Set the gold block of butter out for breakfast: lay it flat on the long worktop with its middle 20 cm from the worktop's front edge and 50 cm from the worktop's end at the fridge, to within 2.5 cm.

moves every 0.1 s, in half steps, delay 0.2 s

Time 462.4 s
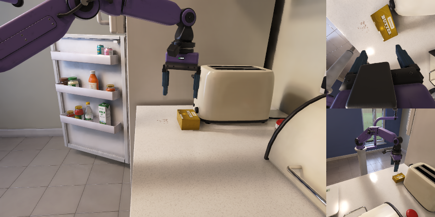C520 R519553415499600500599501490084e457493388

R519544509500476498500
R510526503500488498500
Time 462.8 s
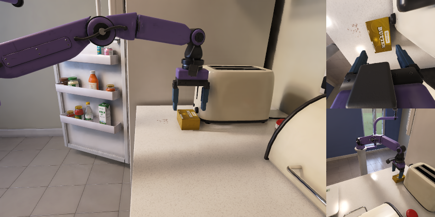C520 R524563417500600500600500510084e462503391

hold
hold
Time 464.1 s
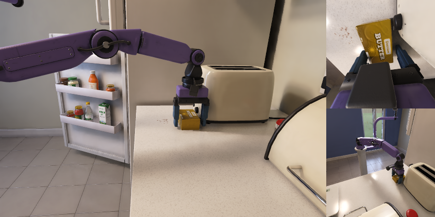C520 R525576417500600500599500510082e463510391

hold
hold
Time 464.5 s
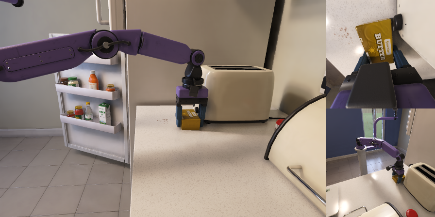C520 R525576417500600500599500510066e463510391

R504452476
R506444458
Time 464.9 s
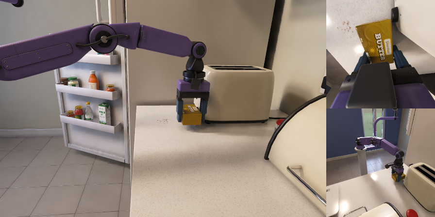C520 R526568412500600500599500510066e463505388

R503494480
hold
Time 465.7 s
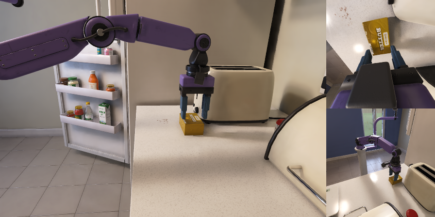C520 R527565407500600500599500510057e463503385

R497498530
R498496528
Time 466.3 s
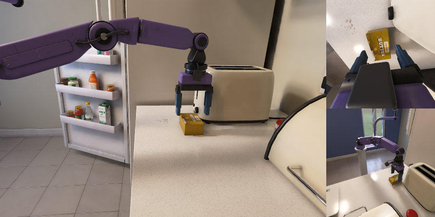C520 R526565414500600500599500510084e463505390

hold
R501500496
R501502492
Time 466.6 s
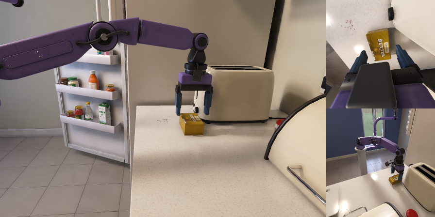C520 R526565414500600500599500510084e463505390

R500508490
R499520492500498500500
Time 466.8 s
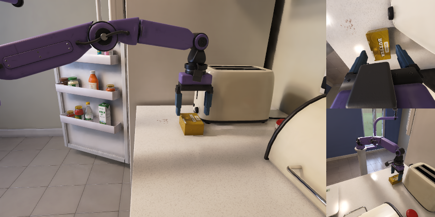C520 R526565413500600500599500510084e463505389

R501534494
R500546498
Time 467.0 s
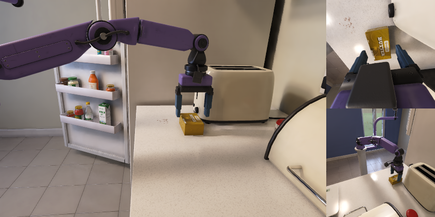C520 R526568412500600500599500511084e463505389

R500542500
R500530500500500500473e502518498
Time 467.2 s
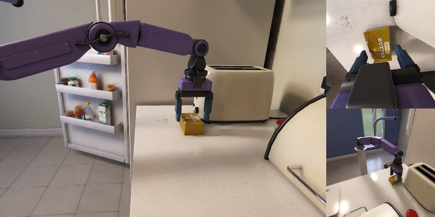C520 R526572412500600500599500511084e464507388

R500516500e501514496
R500506500
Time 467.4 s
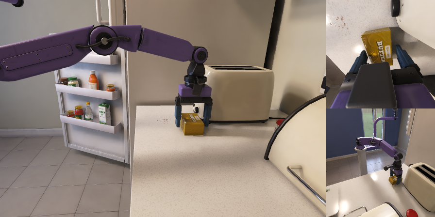C520 R526576412500600500599500511084e464509388

R502502500
hold
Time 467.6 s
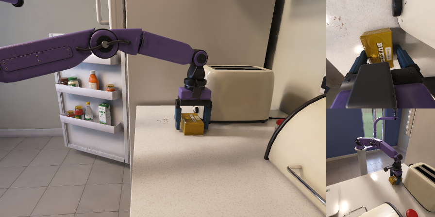C520 R526576412500600500599500511066e464510388

hold
hold
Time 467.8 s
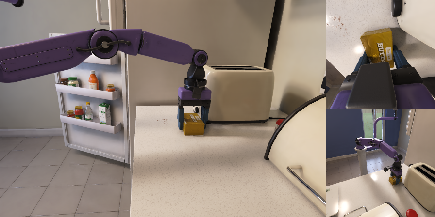C520 R526576412500600500599500511066e464510388

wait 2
R500486498
R501470492
R504452476
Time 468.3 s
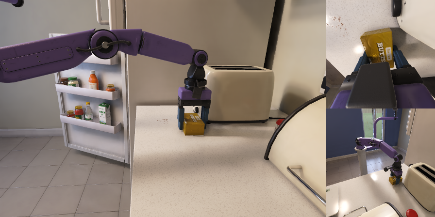C520 R526575412500600500599500511066e464509388

R506444458
R507458457
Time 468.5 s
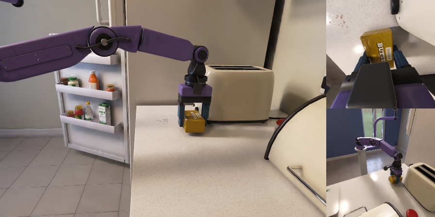C520 R527571409500600500599500511066e464507387

R505482466
R503494480
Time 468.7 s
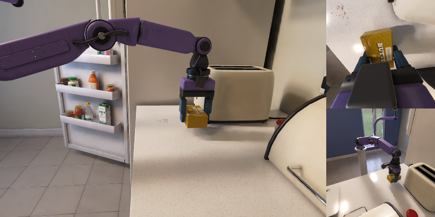C520 R528565404500600500599500511066e463504384

hold
hold
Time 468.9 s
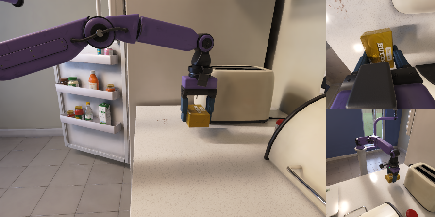C520 R528565402500600500599500511066e464503382

hold
R502500484
R505500464
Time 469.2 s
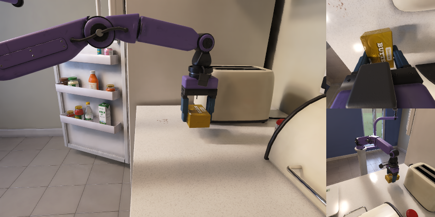C520 R528565402500600500599500511066e464503382

R510498435
R513496413
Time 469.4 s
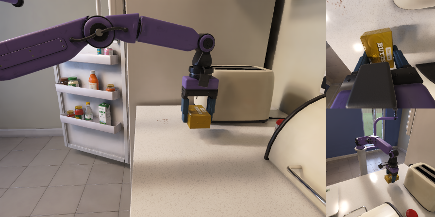C520 R528565398500600500599500511066e464503380

R515498399
R516500397
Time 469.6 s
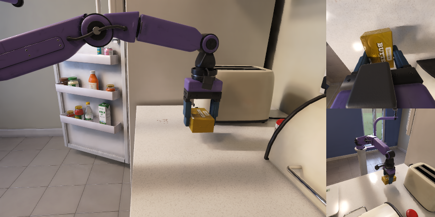C520 R530565386500600500599500511066e464502374

R516498393
R516498393
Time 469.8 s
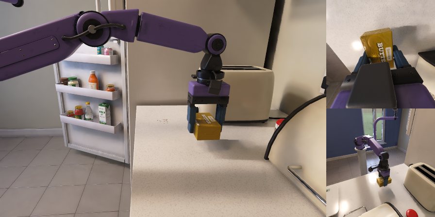C520 R531565377500600500599500511066e465502368

R515506399e509530443
R514516409e510540451
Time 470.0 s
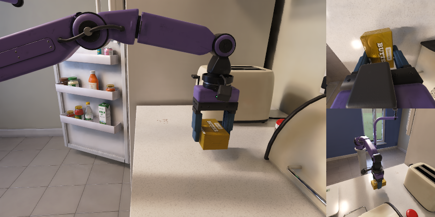C520 R534565362500600500599500511066e466504361

R510520437e509536467
R505520466
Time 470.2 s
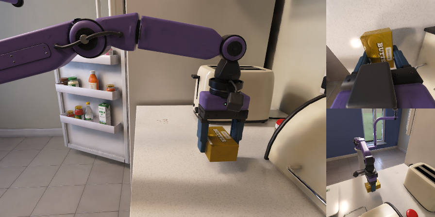C520 R535567353500600500599500511066e467509356

R502512486
hold
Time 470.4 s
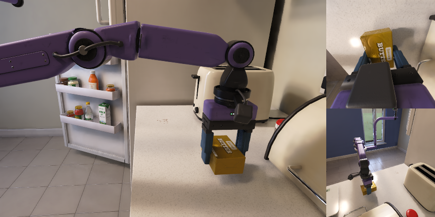C520 R535569351500600500599500511066e468512354

hold
R500508500
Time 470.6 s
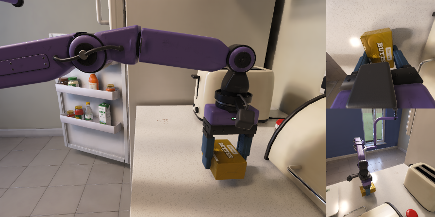C520 R535570350500600500599500511066e468512354

R500516500
R500522500
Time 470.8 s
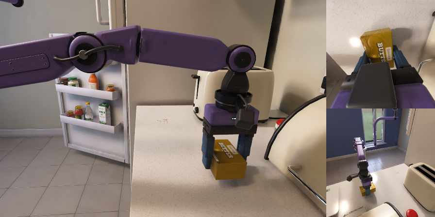C520 R535571350500600500599500511066e468512354

R500524502
R500520500
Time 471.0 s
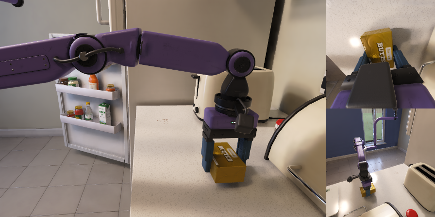C520 R535573350500600500599500511066e468513353

R500512500
hold
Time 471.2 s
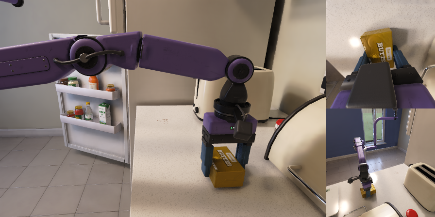C520 R535576350500600500599500511066e468514353

hold
R500502500500500500518
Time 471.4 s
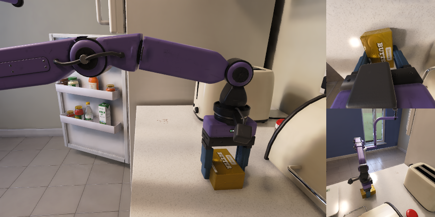C520 R535576350500600500599500511066e468514353

hold
hold
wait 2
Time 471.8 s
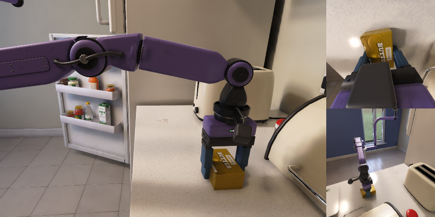C520 R535576350500600500599500511083e468514353

hold
R500498500
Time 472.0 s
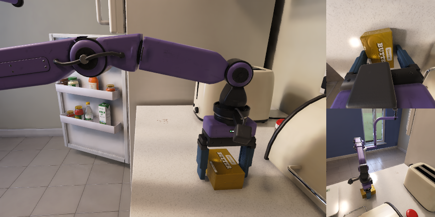C520 R535576350500600500599500511084e468514353

R500488500
R500474500
R500450500
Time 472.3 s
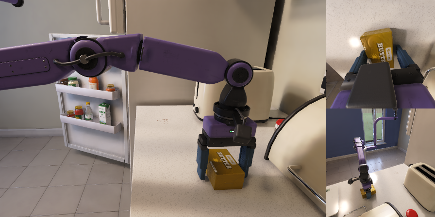C520 R535576350500600500599500511084e468514353

R498430502
R490416502
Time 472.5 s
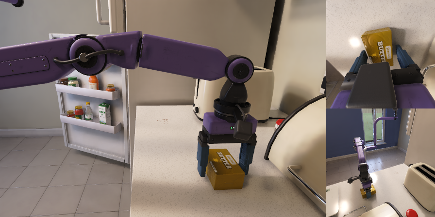C520 R535570350500600500599500511084e468512354

R479412503
R467422501
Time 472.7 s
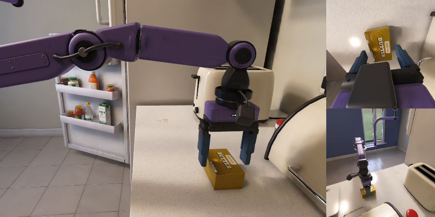C520 R535564350500600500599500511084e467507354

R461436504e459420488
R465456505e463442488
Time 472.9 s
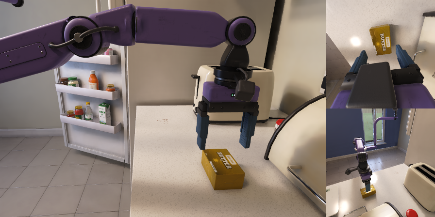C520 R532554350500600500599500511084e464498353

R475474504
R488488502
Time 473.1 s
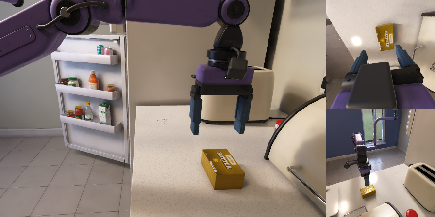C520 R528547351500600500599500511084e459491352

hold
hold
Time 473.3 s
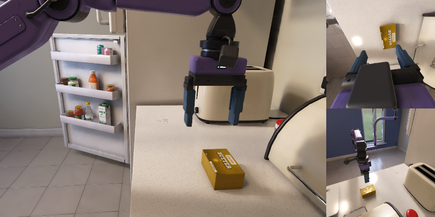C520 R525545351500600500599500511084e458489352

hold
hold
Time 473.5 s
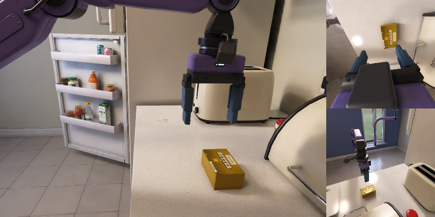C520 R525545351500600500599500511084e458489352

hold
hold
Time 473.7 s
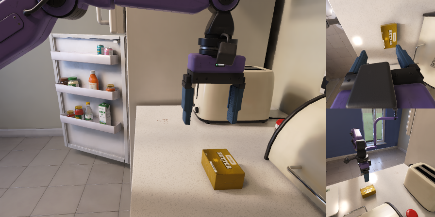C520 R525545351500600500599500511084e458489352

hold
hold
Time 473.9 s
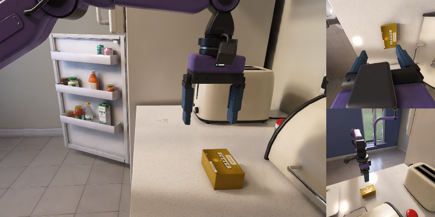C520 R525545351500600500599500511084e458489352

hold
hold
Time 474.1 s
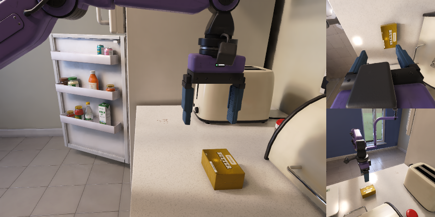C520 R525545351500600500599500511084e458489352

done
